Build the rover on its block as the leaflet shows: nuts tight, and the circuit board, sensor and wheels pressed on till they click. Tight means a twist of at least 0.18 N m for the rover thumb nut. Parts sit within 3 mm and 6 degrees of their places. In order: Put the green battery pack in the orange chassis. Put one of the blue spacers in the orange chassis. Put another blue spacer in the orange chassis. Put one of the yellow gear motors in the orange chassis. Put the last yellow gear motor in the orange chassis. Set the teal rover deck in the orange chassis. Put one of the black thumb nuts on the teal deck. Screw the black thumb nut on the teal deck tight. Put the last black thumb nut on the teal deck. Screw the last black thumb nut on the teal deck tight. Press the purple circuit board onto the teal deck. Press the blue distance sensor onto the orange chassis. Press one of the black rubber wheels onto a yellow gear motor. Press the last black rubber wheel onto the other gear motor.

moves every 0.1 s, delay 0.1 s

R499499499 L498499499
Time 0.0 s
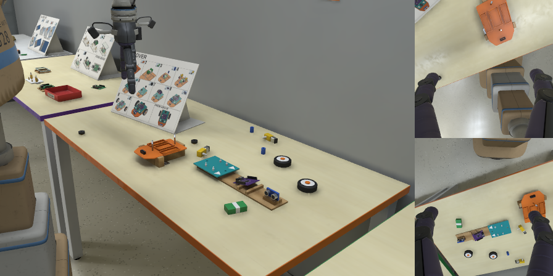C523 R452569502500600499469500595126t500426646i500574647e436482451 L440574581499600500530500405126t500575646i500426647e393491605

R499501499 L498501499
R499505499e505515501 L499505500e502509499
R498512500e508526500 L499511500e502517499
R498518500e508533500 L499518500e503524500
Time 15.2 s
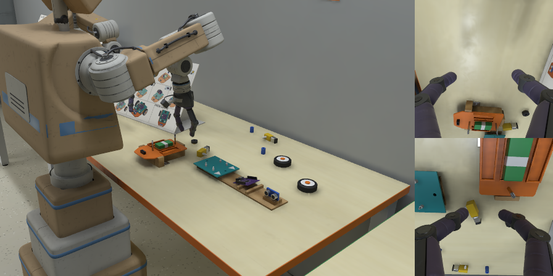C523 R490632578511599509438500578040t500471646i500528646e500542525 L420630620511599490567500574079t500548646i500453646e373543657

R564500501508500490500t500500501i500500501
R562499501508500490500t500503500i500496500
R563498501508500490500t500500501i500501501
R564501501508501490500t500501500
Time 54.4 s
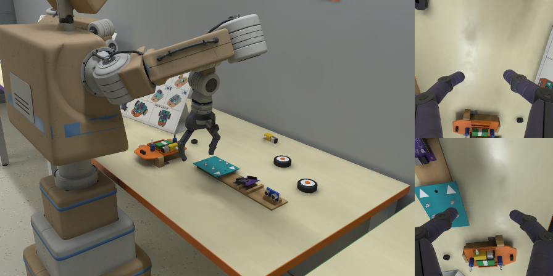C523 R496632526494599513412501452074t500454646i500545647e521538473 L414631630511599490567500574055t500536646i500464647e359549657

hold
R499498499
B500498497
B499493486
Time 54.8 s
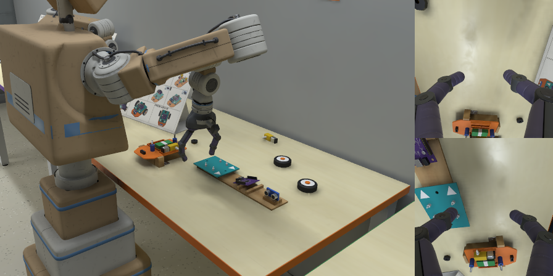C523 R496631526494599512412501453074t500454646i500545647e521538472 L414631630511599490567500574055t500536646i500464647e359549657

B498486470
B497479455
B496473443
B495468434
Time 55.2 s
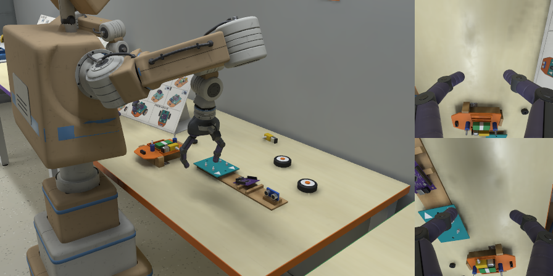C523 R499631510495599513408501462074t500454646i500545647e519538458 L428631622510599489574500567055t500536646i500464647e373549655

B495466430
B495468431
B496470436
B497474447
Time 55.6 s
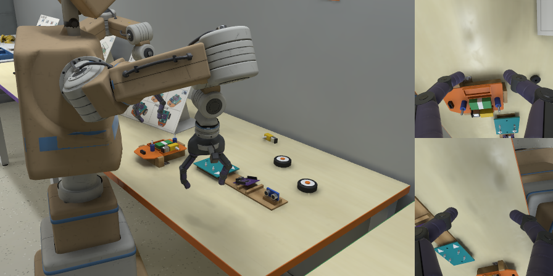C523 R500631479498599514402501481074t500454646i500545647e510537424 L453631603507599487586500551055t500536646i500464647e405549646

B497481461
L499500501500500500500 B498489476
B500495488
B504494485
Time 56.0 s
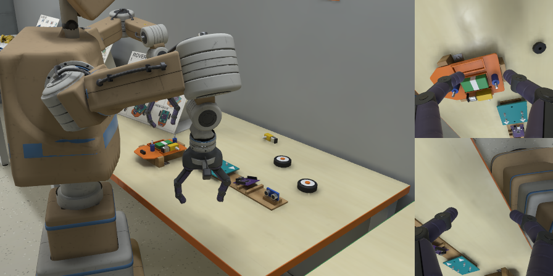C523 R499631463499599514400501491074t500454646i500545647e501537405 L464630591506599487591500542055t500536646i500464647e424549638

L499499501 B508488471
B511482456
B514477443
B515474435
